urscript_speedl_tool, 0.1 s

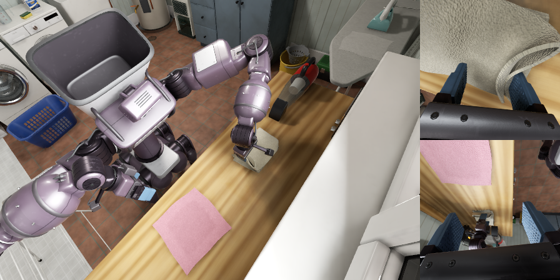R -286 600 248, 40 90 15, -72 21 66, 92. L 79 774 459, 15 97 20, -62 25 -74, 67. Camera 820, -9 82 56, 99 11 0

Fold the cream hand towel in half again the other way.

speedl(in_tool([0.000, 0.000, 0.000, 0.00, 0.00, 0.00]), a=5) # right
rq_move(5) # right
speedl(in_tool([-0.002, 0.000, 0.003, -0.08, -0.02, -0.01]), a=5) # left
rq_move(73) # left
